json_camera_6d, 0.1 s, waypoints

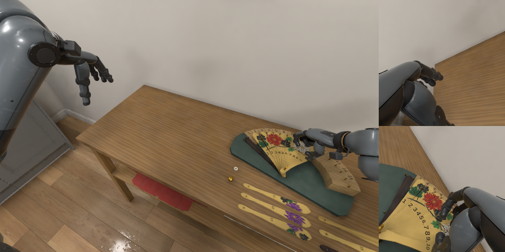R 435 92 638, -4 64 77, -23 -75 62, 13, tips 17 26 108, 26 67 109, 6 44 75, -13 41 66. L -268 -109 482, 0 70 71, -11 71 -70, 96, tips 17 13 122, 29 -106 123, 6 -107 125, -18 -107 121. Base. Head 8 45. Camera 611, 0 -70 -71
{"right": {"position": [0.435, 0.092, 0.638], "rotation": [-0.973, 0.151, -0.177, -0.229, -0.753, 0.617], "gripper": 0.013, "thumb": [0.017, 0.026, 0.108], "index": [0.026, 0.067, 0.109], "middle": [0.006, 0.044, 0.075], "ring": [-0.013, 0.041, 0.066]}, "left": {"position": [-0.268, -0.109, 0.482], "rotation": [0.994, 0.077, -0.079, -0.110, 0.706, -0.700], "gripper": 0.096, "thumb": [0.017, 0.013, 0.122], "index": [0.029, -0.106, 0.123], "middle": [0.006, -0.107, 0.125], "ring": [-0.018, -0.107, 0.121]}, "base": [0.000, 0.000, 0.000], "head": [0.145, 0.791]}

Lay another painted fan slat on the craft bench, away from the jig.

{"right": {"position": [0.459, 0.108, 0.623], "rotation": [-0.970, 0.158, -0.185, -0.240, -0.748, 0.619], "gripper": 0.014, "thumb": [0.018, 0.026, 0.108], "index": [0.025, 0.068, 0.109], "middle": [0.006, 0.044, 0.074], "ring": [-0.013, 0.040, 0.067]}, "left": {"position": [-0.265, -0.110, 0.483], "rotation": [0.994, 0.077, -0.077, -0.109, 0.706, -0.699], "gripper": 0.096, "thumb": [0.017, 0.013, 0.122], "index": [0.029, -0.106, 0.123], "middle": [0.006, -0.107, 0.125], "ring": [-0.018, -0.107, 0.121]}, "base": [0.000, 0.000, 0.039], "head": [0.145, 0.791]}
